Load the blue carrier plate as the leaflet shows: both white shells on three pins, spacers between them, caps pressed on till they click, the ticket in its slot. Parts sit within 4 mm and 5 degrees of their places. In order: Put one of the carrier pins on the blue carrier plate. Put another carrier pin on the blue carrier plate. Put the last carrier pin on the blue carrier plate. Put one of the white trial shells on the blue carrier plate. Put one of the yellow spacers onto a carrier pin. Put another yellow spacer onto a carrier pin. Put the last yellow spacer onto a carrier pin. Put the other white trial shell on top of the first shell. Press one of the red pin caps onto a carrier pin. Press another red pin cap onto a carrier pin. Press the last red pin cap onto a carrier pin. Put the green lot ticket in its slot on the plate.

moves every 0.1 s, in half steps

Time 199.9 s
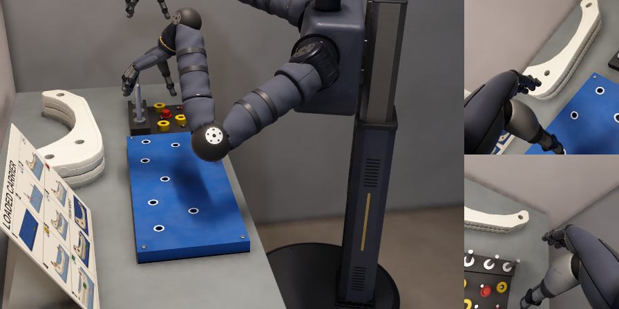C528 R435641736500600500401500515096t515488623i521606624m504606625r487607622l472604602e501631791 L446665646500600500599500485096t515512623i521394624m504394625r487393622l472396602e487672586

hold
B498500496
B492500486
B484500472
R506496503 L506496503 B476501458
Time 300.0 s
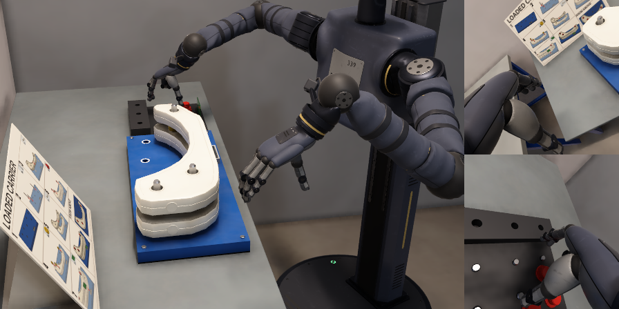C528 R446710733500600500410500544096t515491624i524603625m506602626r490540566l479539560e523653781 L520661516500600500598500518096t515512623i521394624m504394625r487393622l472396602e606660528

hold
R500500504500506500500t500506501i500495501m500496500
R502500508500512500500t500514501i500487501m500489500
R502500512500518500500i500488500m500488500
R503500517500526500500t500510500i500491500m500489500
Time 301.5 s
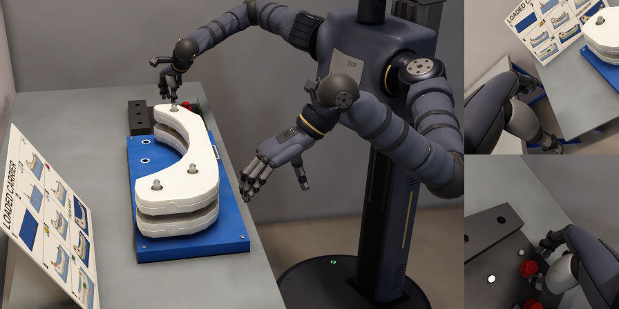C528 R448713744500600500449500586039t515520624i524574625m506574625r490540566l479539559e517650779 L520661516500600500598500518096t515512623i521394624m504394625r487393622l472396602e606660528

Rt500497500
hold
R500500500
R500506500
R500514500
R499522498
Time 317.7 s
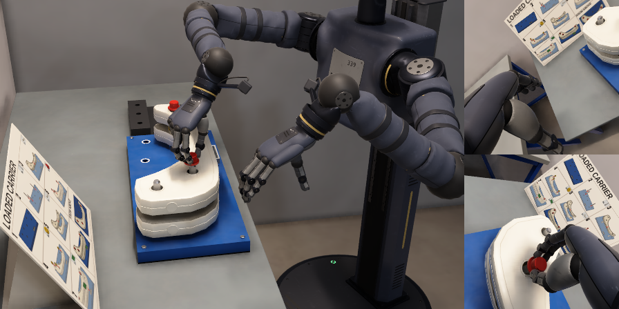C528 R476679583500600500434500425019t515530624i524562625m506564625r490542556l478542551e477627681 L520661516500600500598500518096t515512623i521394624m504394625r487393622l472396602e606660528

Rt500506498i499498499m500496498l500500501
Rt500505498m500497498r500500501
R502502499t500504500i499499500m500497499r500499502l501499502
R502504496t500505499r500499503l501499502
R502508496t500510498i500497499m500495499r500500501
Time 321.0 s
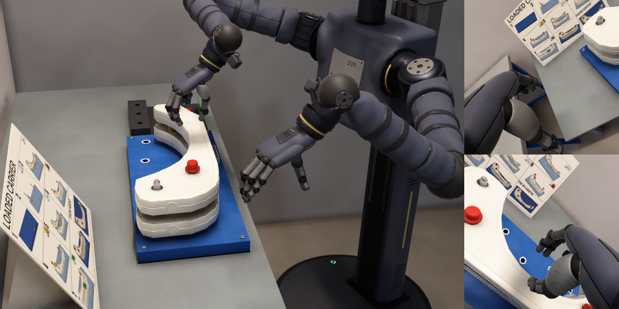C528 R473673624500600499405499468043t515517624i524576625m506576625r490540566l479539560e475622711 L520661516500600500598500518096t515512623i521394624m504394625r487393622l472396602e606660528

R492502611502530499500e513498584
R492504611502532499500
R492504611502532499500
R493504612502532499500
R491504613502532499500
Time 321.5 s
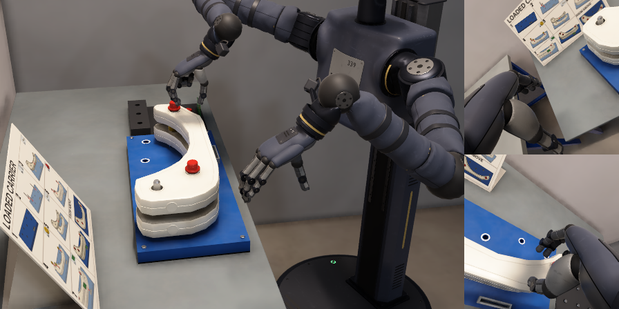C528 R470674654500600499400500497043t515517624i524576625m506576625r490540566l479539560e480624735 L520661516500600500598500518096t515512623i521394624m504394625r487393622l472396602e606660528

R490504612502532499500
R492504611502532499500
R492504611502532499500
R492508611502532499500
R493514612502532499500
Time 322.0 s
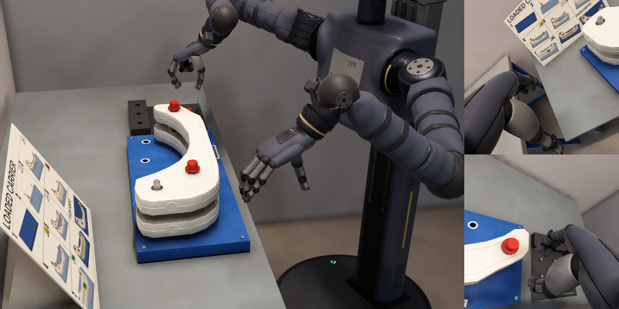C528 R467675684500600499404500527043t515517624i524576625m506576625r490540566l479539560e492633759 L520661516500600500598500518096t515512623i521394624m504394625r487393622l472396602e606660528

R494526611502532499500
R498538607503532501500
R497548600503532501500
R493556596502532499500
R492560594500532500500e571540540
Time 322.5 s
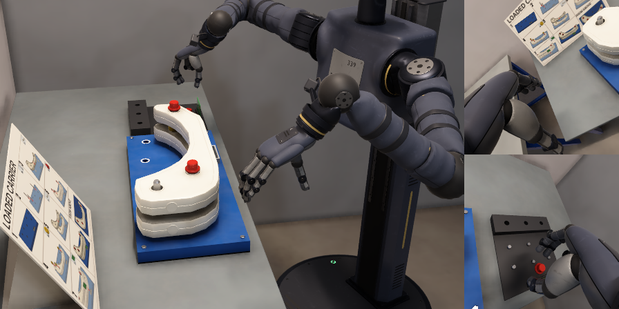C528 R466686713500600500416500554043t515517624i524576625m506576625r490540566l479539560e511645776 L520661516500600500598500518096t515512623i521394624m504394625r487393622l472396602e606660528

R495562593500532500500e570540534
R496560585501530502500
R494556575501528502500
R497548555502520499500
R496538530502510499500
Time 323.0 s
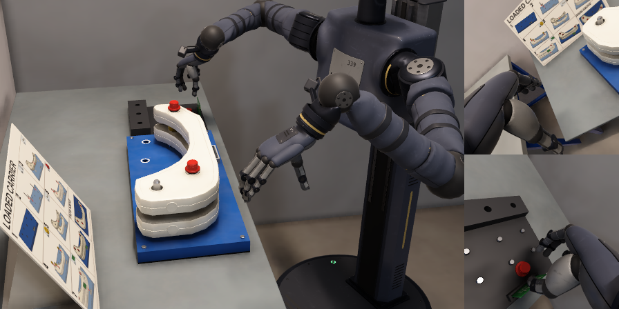C528 R464702734501600500433501574043t515517624i524576625m506576625r490540566l479539560e526652783 L520661516500600500598500518096t515512623i521394624m504394625r487393622l472396602e606660528

R498524513
R500510504
hold
hold
hold
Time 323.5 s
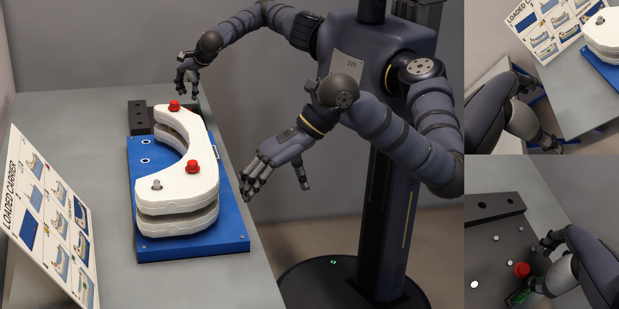C528 R464705736500600500434500575043t515517624i524576625m506576625r490540566l479539560e527652783 L520661516500600500598500518096t515512623i521394624m504394625r487393622l472396602e606660528

R499512498
R499524498
R498534501
R498540501
R498540501
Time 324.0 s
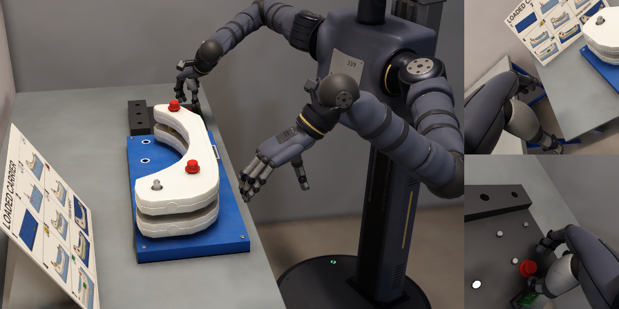C528 R463713736501600500434500575043t515517624i524576625m506576625r490540566l479539560e525651782 L520661516500600500598500518096t515512623i521394624m504394625r487393622l472396602e606660528

R498538501
R498530501
R500522500
R502512499
hold
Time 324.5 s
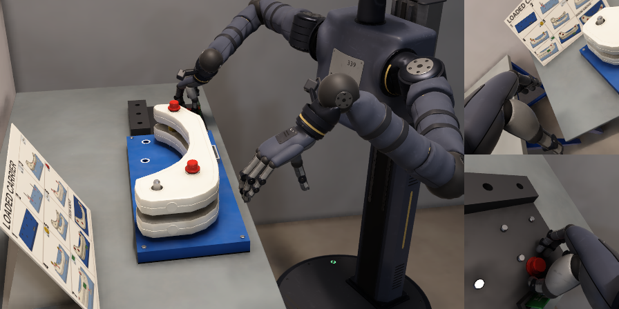C528 R463720736500600500434500575043t515517624i524576625m506576625r490540566l479539560e523649782 L520661516500600500598500518096t515512623i521394624m504394625r487393622l472396602e606660528

hold
hold
R501502502498500501500t500508500i500492500m500492500
Rt500512500i500489500m500488500
Rt500511500i500489500m500489500
Rt501509498i499496499m500496498r500500499l500500499
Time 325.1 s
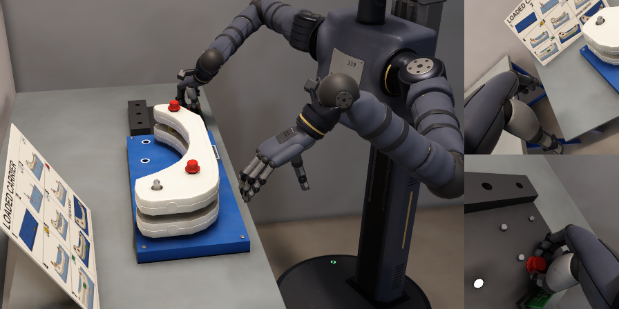C528 R463720736500600500434500575022t515528624i524565625m506565625r490540566l479539560e524650782 L520661516500600500598500518096t515512623i521394624m504394625r487393622l472396602e606660528

Rt500501500i500498500m500498500r499500500l501500500
R500498500t501509497i499495499m500494498r500500499l500500499
R500488500t502523492i498487496m500487495r500500497l500500498
R500472500t504537483i497481493m499482491
R499452498t503533486i498483494m499484493r500500497l501500497
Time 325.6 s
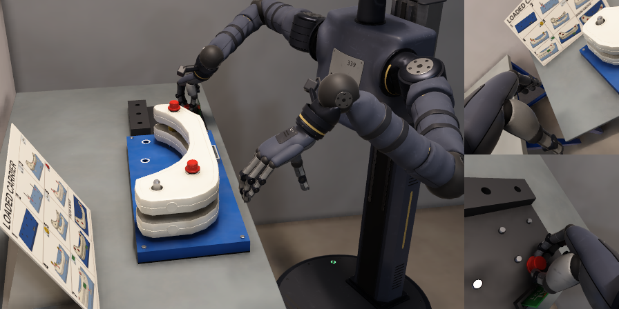C528 R463716736500600500434500575017t515531623i523564625m505563624r490540563l479539557e525650782 L520661516500600500598500518096t515512623i521394624m504394625r487393622l472396602e606660528

R500436496t503530487r500500497
R499422482500494500500t503527489i498485495m501486494l501501498e499508498
R497414463500488500500t502522492i498488496m501488495r500500497l500500498e482504492
R497420437502480499500t502518494i498490497m500490496l500500498e456494484
R499430418502472499500t501514496i498492498m500492498r500501497l500500498
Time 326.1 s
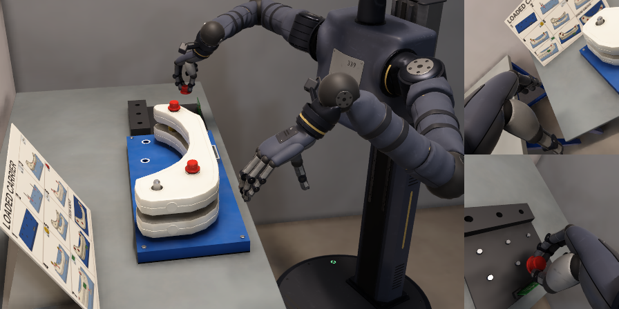C528 R463695726500600500426500567017t515531624i524563625m506563625r490540559l479539554e522650781 L520661516500600500598500518096t515512623i521394624m504394625r487393622l472396602e606660528

R499438409500470500500t501511497i499494498m500494498l500501498
R497438405500470500500t501509497i499495498m500495498r500501498
R497442405500470500500t501508498i499496499r500501498l500501499
R499446404499472498500l500501499
R498454403499470498500t502513497i499494499m500494498r499501499
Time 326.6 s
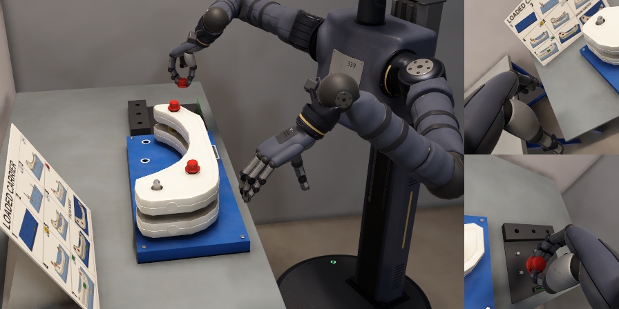C528 R463679700500600500410500544019t515529624i524563625m506563625r490542556l478541552e502641769 L520661516500600500598500518096t515512623i521394624m504394625r487393622l472396602e606660528

R496464399500470500500t502516495i499492497m500493497r499502499l500501499
R495476395498470501500i499491497m500492497e443454431
R494486388497470499500t501515496i499492498
R494492388498470501500t501514496
R496498387500470500500m500492498
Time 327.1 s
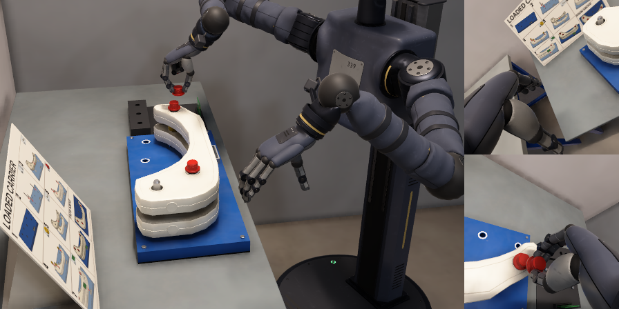C528 R462674670500600500401500516018t515530624i524563625m506563625r490543556l478542551e486629749 L520661516500600500598500518096t515512623i521394624m504394625r487393622l472396602e606661528

R495502390500470500500t501513496m500493498
R495504390498470501500t501511497i499494498m500494498
R495502390498472501500t501509498i499495499m500495498
R493500391497472499500t501508498i499496499
R492500392497470499500t501507499m500496499e482488420
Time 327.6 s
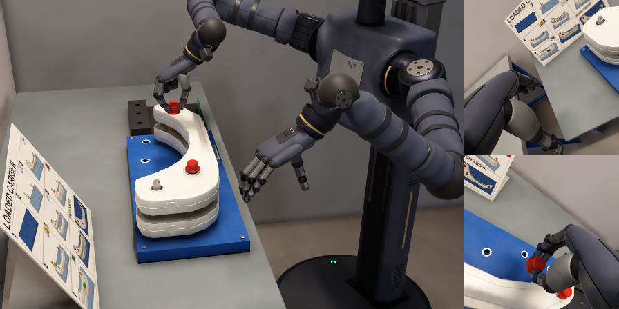C528 R460675640501600500401501489019t515529624i524563625m506563625r490543556l478542551e477625725 L520661516500600500598500518096t515512623i521394624m504394625r487393622l472396602e606661528

R492502392498470501500t501506499i499497499m500497499
R492500392498470501500t501505499r500499501l501500501
R489500391498470501500t501504499i499498499m500498499r500499502l501499502
R489502391498472501500t500503499i500499499r500499503l501499503
R491504390498472501500m500499499r500499503
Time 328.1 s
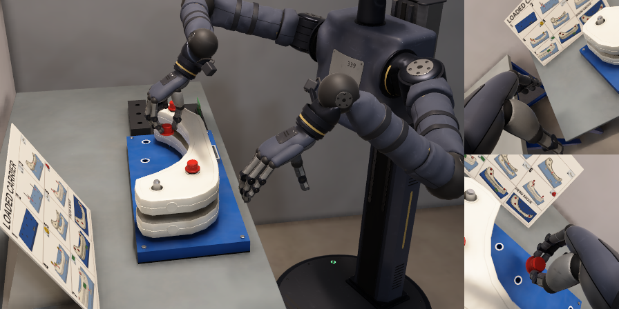C528 R459675609501600501408501462020t515528624i524563625m506563625r490542558l479541553e475624702 L520661516500600500598500518096t515512623i521394624m504394625r487393622l472396602e606660528

R492502389498470501500t500506498i500498499m500498499
R493500391498470501500t501510498i499496500m500496499
R493498391498472501500t501515496i499493499m499493498r500501498l500500499
R493498391498472501500t502518495i498491498m499491497l500501498
R491498395498472501500t501515496i498492497m500492497r500501498
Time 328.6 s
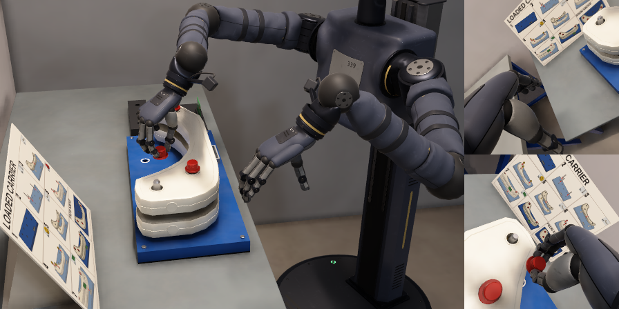C528 R458675579501600501422501438018t516530624i524563626m506563625r490542558l478541552e479628678 L520661516500600500598500518096t515512623i521394624m504394625r487393622l472396602e606660528

R490502405498474501500t501511497i499494498m500494498r500501498l500501498
R493508428497480502500t500508498i499495498m500496498
R497516454497486502500t500506499i499496499m500497499
R496518477t500505499i499497499
R498518492r500500501l501499501
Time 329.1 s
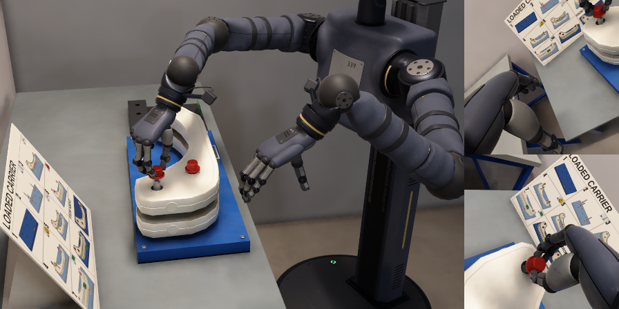C528 R457678564501600500431501428019t515529624i524563625m506563625r490543556l478542551e485633662 L520661516500600500598500518096t515512623i521394624m504394625r487393622l472396602e606660528

R497512499t501505499i500498500m500498499r500499502
Rl501499502
Rt500504499r500499502
Rt500503499l500499502
Rt500502499i500499499m500499499r500499502
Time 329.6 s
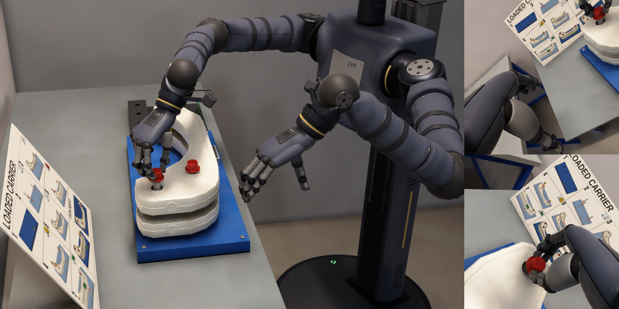C528 R457679564501600499431500428020t515528624i524563626m506563625r490542559l479540554e485634662 L520661516500600500598500518096t515512623i521394624m504394625r487393622l472396602e606660528

R498504501m500499500r500499502l500499502
R498508501t500505499i499498499m500498500
R500510500t501509498i499496499m500496499
R500512500t501514496i499493498m500493497r500501498l500501499
R501512502t501515496l501501498
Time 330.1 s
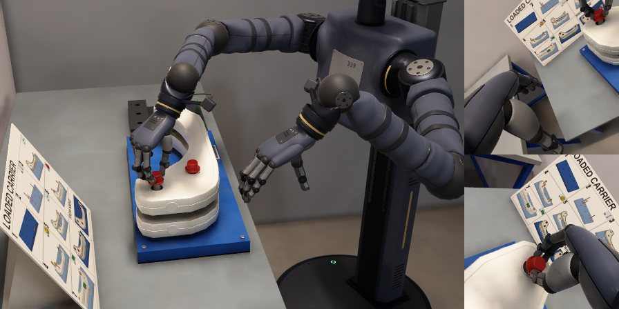C528 R457682564500600500431500428018t515530624i524563625m506563625r490541560l478540555e485635662 L520661516500600500598500518096t515512623i521394624m504394625r487393622l472396602e606660528

R501514502t501514496r500501497l501501498
R500514500t501513497r500501497l500501498
R500514500t501512497
R500512500t501511497m500494498l500501498
R499512503t501510497i499495499m500495498r499501499
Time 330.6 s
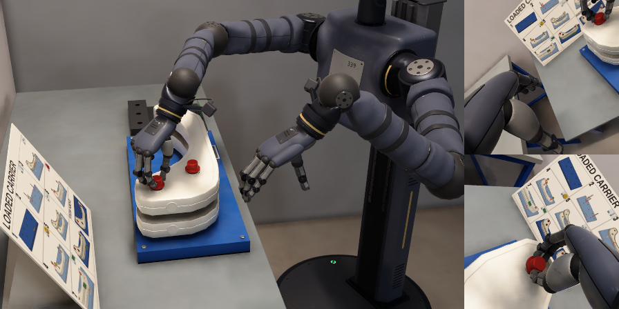C528 R457684564500600499431499428018t515529624i524562625m506562625r490542557l478542551e485636662 L520660516500600500598500518096t515512623i521394624m504394625r487393622l472396602e606660528

Ri499496499m500496499
Rt501509498
R498512501t501510498
Rt501511497
Rt501509498i499497499m500497499
R499506503t500503499i500499500m500499500
R499500503t500499500i500501500m500501500
R498500501t500498500i500502500m500502500
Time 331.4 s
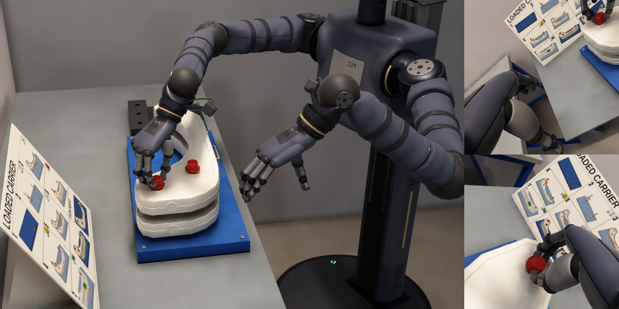C528 R457684564500600499431500428020t515528624i524563625m506563625r489543556l478542551e484636663 L520661516500600500598500518096t515512623i521394624m504394625r487393622l472396602e606660528

R500496500t500497500i500503500m500503500
R500488500t500496500i500504500m500505500
R500474500t500491500i500510500m500511500r500498503l500498504
R502456499t500493500r500499503l500499503
R503446501r500498507l501498506
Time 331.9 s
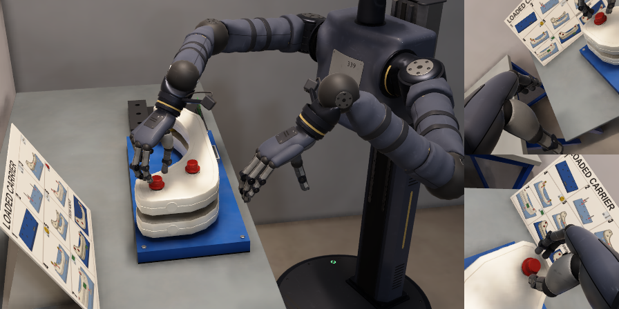C528 R457679564501600499431500428038t515520624i524573625m506573625r490542559l478540554e485633662 L520661516500600500598500518096t515512623i521394624m504394625r487393622l472396602e606660528

R503454501r500500504l501499504
R500468500r500500504l500500503
R500484500r500500502l500500502
Ri499500500r500500502l500500502
hold
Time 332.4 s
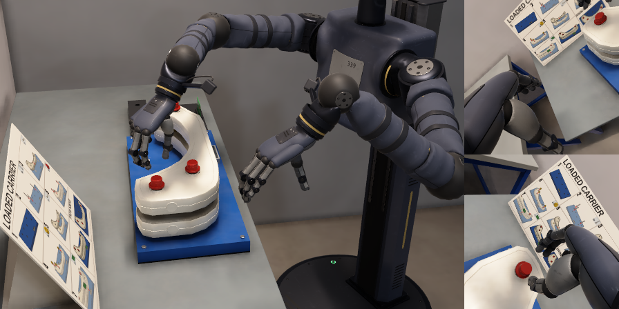C528 R457672564500600500431500428042t515518624i523575625m506575625r490541565l478539559e486630662 L520661516500600500598500518096t515512623i521394624m504394625r487393622l472396602e606660528

Rr500499501
hold
Rr500499501
B496500500
B484500500
B468500500
B456500500
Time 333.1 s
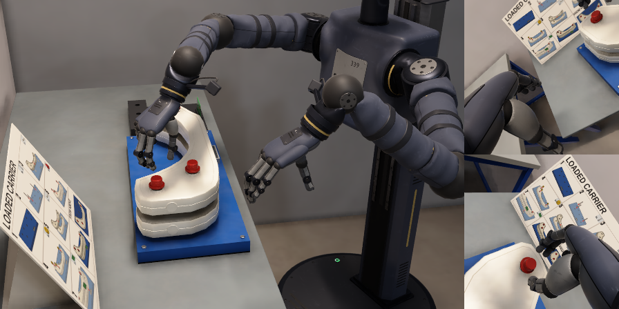C528 R461673567501600500431501428042t515518624i523575625m506575625r490540566l479539559e492630666 L524662518501600501598499518096t515512623i521394624m504394625r487393622l472396602e612660532

B452500500
B455500501
B464500501
R487512494502500499500 B480500500
hold
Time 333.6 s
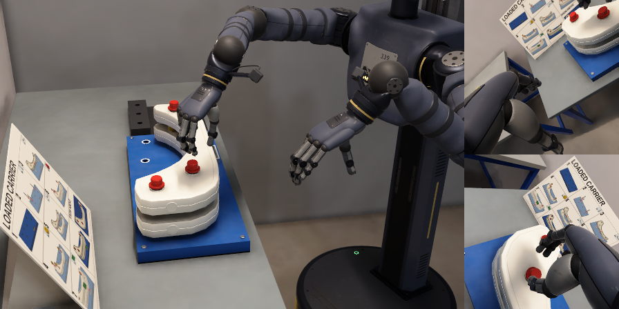C528 R482671579500600499431499428042t515518624i523575625m506575625r490540566l479539559e510630676 L545660530499600500598501519096t515512623i521394624m504394625r487393622l472396602e630660542

hold
hold
hold
hold
hold
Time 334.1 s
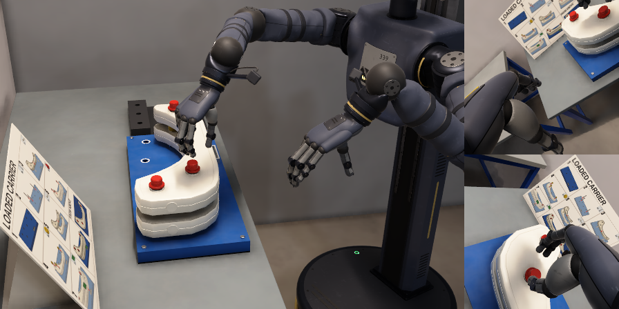C528 R481671578500600500431500428042t515518624i523575625m506575625r490540566l479539559e510630676 L544660530500600500598500518096t515512623i521394624m504394625r487393622l472396602e629660542

hold
hold
hold
hold
Rt500499500i500502501m500499500
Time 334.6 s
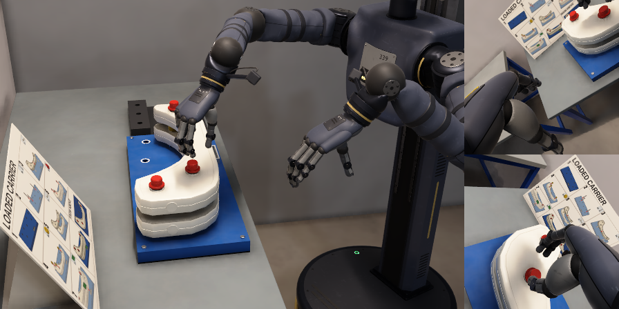C528 R481672578500600500431500428042t515518624i523575625m506575625r490540566l479539559e509630676 L543661530500600500598500518096t515512623i521394624m504394625r487393622l472396602e629660542

Rt500492501i499510502m499488494
Rt500481501i495520501m499473476
Rt500474499i493523499m499471463
Rt500477498i494520497m500482460
Ri498511498m500496477
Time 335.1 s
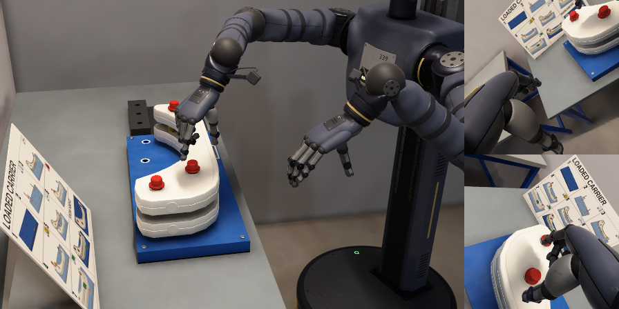C528 R480672578500600500431500428064t515493624i517601625m505544587r490540566l479539559e509630676 L543661530500600500598500518096t515512623i521394624m504394625r487393622l472396602e629660542

Ri498505499m501499490
Rm501500495
hold
Rt500503501i499499500
R500500509t500514501i499492501
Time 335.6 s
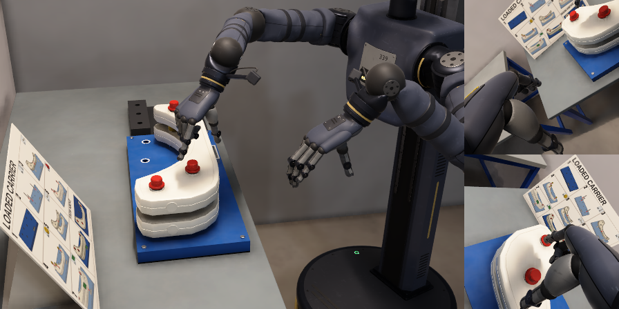C528 R480672578500600500431500428071t515488623i515604624m506544575r490540566l479539559e509630676 L543661530500600500598500518096t515512623i521394624m504394625r487393622l472396602e629660542

R499502523500502500500t500516501i500488501
R497502548499508503500t500513500i500490500
R497504575498512504500t500511500
R498504598498512504500t500514500i500492499
R499504608499514503500t500514500i500489500
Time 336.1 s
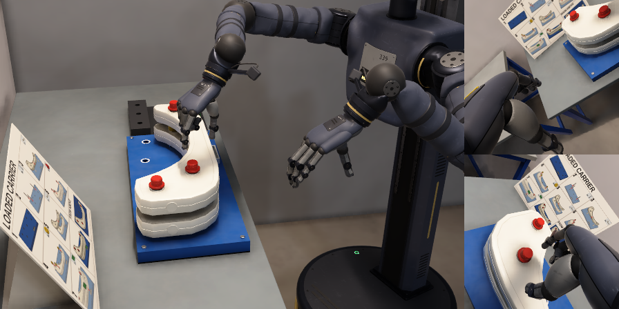C528 R480673593497600498426497433041t515510624i515589625m506544574r490540566l479539559e502628692 L543661530500600500598500518096t515512623i521394624m504394625r487393622l472396602e629660542

R501504612499516503500t500511500i500488500
R502504614500516504500t500509500i500488500
R501502612498516505500t500508500i500488500
R501502612499516503500t500505500i500491500
R500504613499516503500t501509498i501488498m500500499r500500499l500500499
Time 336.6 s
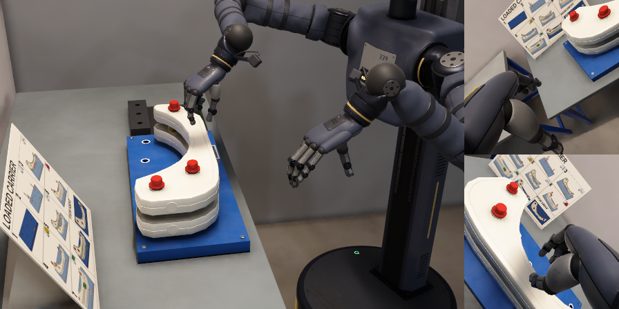C528 R480674624493600497417492445017t515525624i515570626m506544574r490540566l479539559e498626720 L543661530500600500598500518096t515512623i521394624m504394625r487393622l472396602e629660542

R498504614500514504500t500502500i500496500m499500500r501500500l500499500
R497506612500514504500t501509498i501490498m500500499r500500499
R498504609499516503500t502521493i503479492m500500497r500501498l501500498
R499504608499516503500t500504499i500495499m501500500r500501500l501500500
R502506609500516504500t499492503i498509503m500500502r500500501l500500501
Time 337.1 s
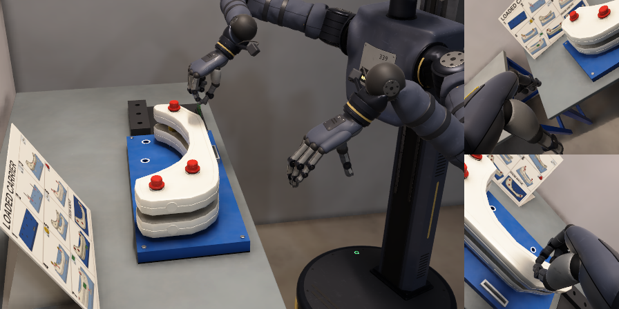C528 R479675654488599496410488457000t516540621i517552621m507544572r490541564l479539558e502630748 L543661530500600500598500518096t515512623i521394624m504394625r487393622l472396602e629660542

R503508611498516505500i498513504m500500502
R501510612498516505500t499493502
R499512611500516504500
R499516611499516503500
R499520611499516503500
